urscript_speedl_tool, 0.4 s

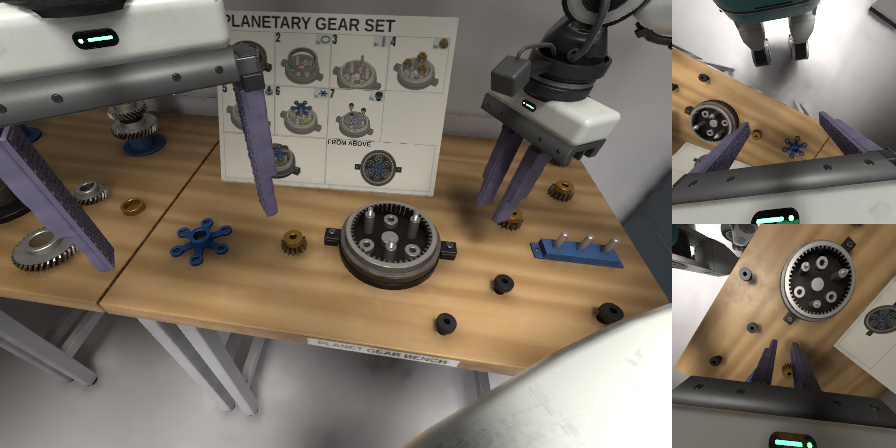R 225 312 336, -2 100 0, -36 -1 93, 26. L -127 202 195, 0 100 0, -89 0 -45, 128. Base. Head -27 46. Camera 1264, 0 72 69, 100 0 0

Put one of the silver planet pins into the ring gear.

speedl(in_tool([-0.112, -0.050, 0.014, 0.00, 0.00, 0.00]), a=5) # right
rq_move(204) # right
speedl(in_tool([0.000, 0.000, 0.000, 0.00, 0.00, 0.00]), a=5) # left
rq_move(0) # left
set_base([0.000, 0.000, 0.000])
set_head([0.00, 0.00])
